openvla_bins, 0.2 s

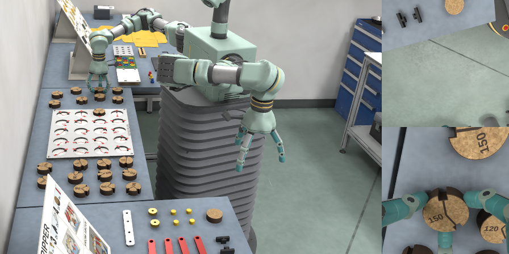R -437 -182 2194, -8 88 47, 3 47 -88, 45, tips 0 -30 146, 27 15 146, -27 15 146. L 176 80 1304, -8 88 47, -44 -46 78, 142, tips 0 82 147, 71 -41 147, -71 -41 147. Base. Camera 932, 8 -88 -47

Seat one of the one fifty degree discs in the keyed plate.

128 118 117 128 124 126 54 128 128 128 128 128 128 128 128 128 128 128 128 128 128 128 255 128 128 128 128 128 128 128 128 128 128 128 128
